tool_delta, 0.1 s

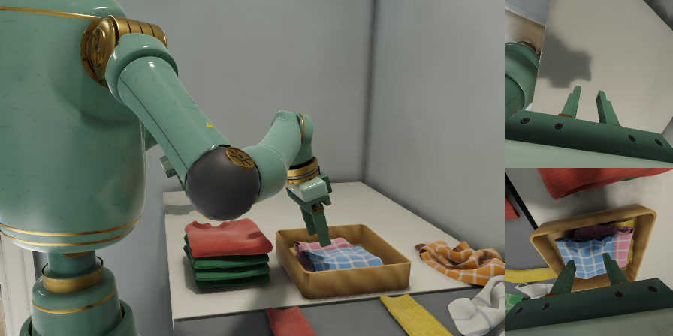R 130 334 835, 29 95 6, -25 1 97, 50. L -156 360 1213, 29 94 20, 89 -34 29, 30. Base. Camera 1222, 0 24 97, 100 -1 0

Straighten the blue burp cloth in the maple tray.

R502495499500496500499 L500500500 B500500500
